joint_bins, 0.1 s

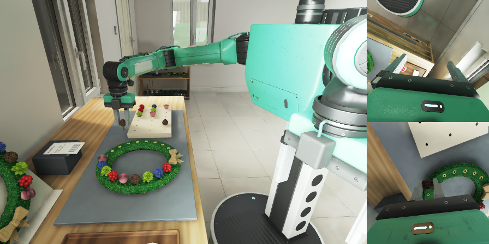R joints 77 44 -80 91 81 -91 -17, 636 -261 116, -1 0 -100, -90 45 1, 28. L joints 85 82 -71 127 -82 102 -135, 417 401 252, 0 0 -100, 0 100 0, 110. Torso joints 606. Base. Camera 677 544 485, -32 -84 -43, -94 35 1

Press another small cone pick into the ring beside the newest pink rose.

130 118 127 118 128 128 128 1 128 128 128 128 128 128 128 255 127 128 128 128
